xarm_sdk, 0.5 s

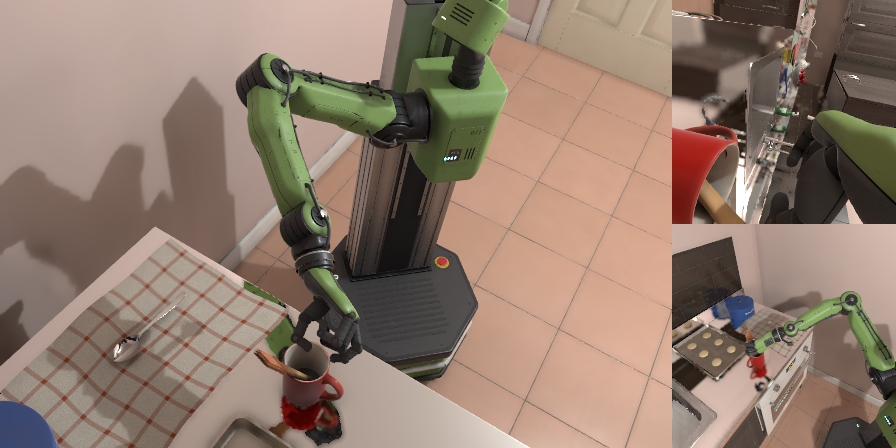R 622 -443 1053, 74 -53 -42, 61 79 9, 19, tips 17 23 107, 17 71 108, 6 43 74, -10 40 66. Camera 1118 -610 2000, -61 21 -76, 22 97 9
arm.set_servo_cartesian([621.6, -442.7, 1052.9, 168.2, 64.7, 131.5])
arm.set_gripper_position(169)
arm.move_thumb(17.2, 23.0, 106.7)
arm.move_index(16.7, 70.9, 107.8)
arm.move_middle(6.0, 43.2, 73.9)
arm.move_ring(-10.0, 40.0, 66.1)

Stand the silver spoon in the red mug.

arm.set_servo_cartesian([597.7, -495.1, 1045.0, 160.0, 51.5, 135.6])
arm.set_gripper_position(172)
arm.move_thumb(17.1, 22.8, 106.3)
arm.move_index(16.8, 71.5, 108.4)
arm.move_middle(6.0, 43.7, 73.3)
arm.move_ring(-10.0, 40.0, 66.2)
